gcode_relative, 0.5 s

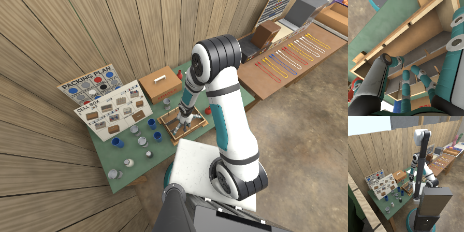R 381 216 75, 4 -3 -100, 68 73 0, 25, tips 0 -20 147, 114 -37 127, 12 17 146, -12 16 146, -113 -37 129. Base. Camera 2 204 965, 41 10 -90, 24 -97 0

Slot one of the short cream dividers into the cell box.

G91 G1 X47.4 Y-57.9 Z48.4 A0.8 B0.8 C0.1 S18.6
M100 (thumb) 0.0 6.5 -1.9
M100 (index) -6.4 1.9 7.1
M100 (middle) -2.3 -3.7 -1.8
M100 (ring) 2.3 -3.7 -1.8
M100 (little) 1.6 0.5 2.1
